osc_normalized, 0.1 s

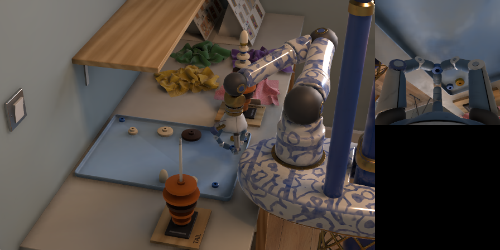R 293 -126 33, 0 0 -100, 50 -87 0, 16, tips 0 -16 131, 14 7 131, -14 8 131. Base. Camera -99 1492 1184, 27 -80 -54, -95 -32 -1

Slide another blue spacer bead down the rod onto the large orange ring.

[0.032, 0.038, 0.072, 0.000, 0.000, 0.000, 0.98, 0.000, 0.000, 0.000, 0.000, 0.000, 0.000, 0.000, 0.000, 0.000, 0.000, 0.000, 0.000]
